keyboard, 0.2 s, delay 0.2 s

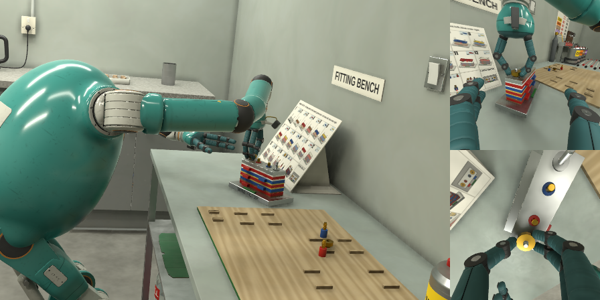R 144 456 1839, 0 100 0, -46 0 -89, 24, tips 0 -21 146, 12 20 146, -12 20 147. L 32 454 1877, 84 9 -53, -54 0 -84, 126, tips 0 75 145, 12 -74 147, -12 -74 147. Base. Camera 583, 3 24 97, 99 -11 0

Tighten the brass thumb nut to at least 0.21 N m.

R> e21 x16 middle 0 -1 0
